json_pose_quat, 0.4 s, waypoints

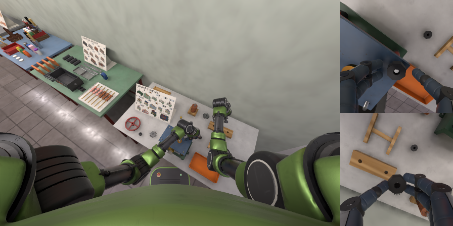R 510 -386 268, -3 1 -100, -4 100 2, 24, tips 0 -21 145, 12 20 146, -12 20 146. L 379 -162 221, -1 0 -100, 0 -100 0, 51, tips 0 37 145, 12 -31 147, -12 -31 147. Base. Head 0 60. Camera 100 -2 1094, 50 0 -87, 0 -100 0
{"right": {"position": [0.510, -0.386, 0.268], "rotation": [0.014, 0.019, -1.000, -0.008], "gripper": 0.024, "thumb": [0.000, -0.021, 0.145], "index": [0.012, 0.020, 0.146], "middle": [-0.012, 0.020, 0.146]}, "left": {"position": [0.379, -0.162, 0.221], "rotation": [0.000, 1.000, 0.002, -0.003], "gripper": 0.051, "thumb": [0.000, 0.037, 0.145], "index": [0.012, -0.031, 0.147], "middle": [-0.012, -0.031, 0.147]}, "base": [0.000, 0.000, 0.000], "head": [-0.001, 1.046]}

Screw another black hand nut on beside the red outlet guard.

{"right": {"rotation": [0.015, 0.019, -1.000, -0.008], "gripper": 0.009, "thumb": [0.000, -0.008, 0.141], "index": [0.012, 0.010, 0.143], "middle": [-0.012, 0.009, 0.143]}, "left": {"position": [0.379, -0.163, 0.221], "rotation": [0.001, 1.000, 0.007, -0.002], "gripper": 0.042, "thumb": [0.000, 0.030, 0.145], "index": [0.012, -0.028, 0.147], "middle": [-0.012, -0.028, 0.147]}, "head": [0.000, 1.046]}
